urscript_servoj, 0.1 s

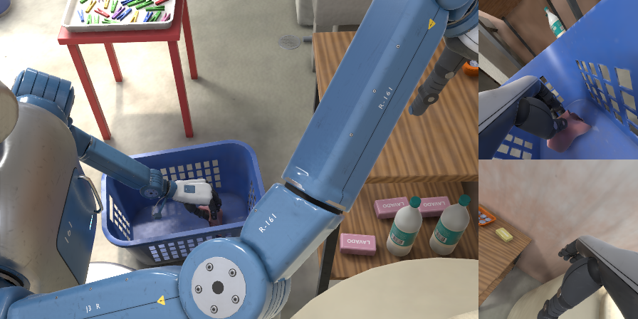R joints 111 4 -62 52 61 -101 41, 862 24 1228, 0 0 -100, 100 0 0, 136, tips 21 -16 175, 30 148 177, 6 149 178, -18 150 173, -40 147 146. L joints -30 33 -11 70 39 16 -1, 340 535 117, 29 2 -96, -95 -7 -29, 4, tips 23 -51 177, 31 -77 180, 5 -74 179, -17 -68 171, -39 -72 155. Torso joints 134. Camera 538 -541 1830, -4 61 -79, 100 1 -5
servoj([1.9425, 0.0752, -1.0747, 0.9155, 1.0569, -1.7574, 0.7219]) # right
rq_move(0) # right
set_thumb([0.021, -0.016, 0.175]) # right
set_index([0.030, 0.148, 0.177]) # right
set_middle([0.006, 0.149, 0.178]) # right
set_ring([-0.018, 0.150, 0.173]) # right
set_little([-0.040, 0.147, 0.146]) # right
servoj([-0.5160, 0.5834, -0.1899, 1.2249, 0.6772, 0.2790, -0.0154]) # left
rq_move(248) # left
set_thumb([0.023, -0.051, 0.177]) # left
set_index([0.031, -0.077, 0.180]) # left
set_middle([0.005, -0.074, 0.179]) # left
set_ring([-0.017, -0.068, 0.171]) # left
set_little([-0.039, -0.072, 0.155]) # left
set_torso([0.134])

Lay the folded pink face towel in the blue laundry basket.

servoj([1.9435, 0.0747, -1.0746, 0.9138, 1.0571, -1.7575, 0.7210]) # right
servoj([-0.5278, 0.5774, -0.1989, 1.2206, 0.7307, 0.3020, -0.0707]) # left
rq_move(254) # left
set_thumb([0.024, -0.079, 0.167]) # left
set_index([0.029, -0.057, 0.172]) # left
set_middle([0.006, -0.065, 0.174]) # left
